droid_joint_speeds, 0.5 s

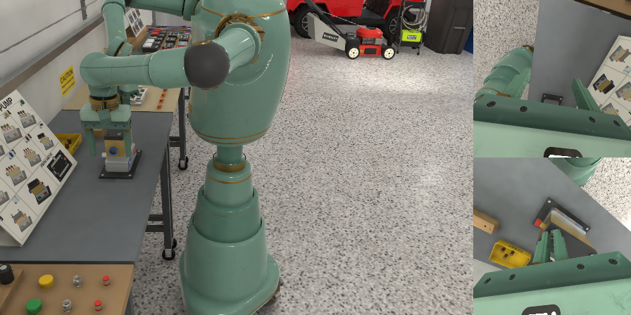R joints 104 13 -119 110 -108 73 -142, 361 -34 1020, -1 -1 -100, -57 82 0, 9. L joints 106 66 -114 115 -118 92 -81, 398 328 1070, 0 0 -100, 98 -21 0, 77. Torso joints 439. Base. Camera 331 1276 1567, -24 -84 -49, -97 25 4

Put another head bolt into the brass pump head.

[-0.05, -0.02, -0.03, -0.03, -0.04, -0.03, 0.02, 1.00, 0.00, 0.00, 0.00, 0.00, 0.00, 0.00, 0.00, 0.30, 0.000, 0.000, 0.000, 0.000]
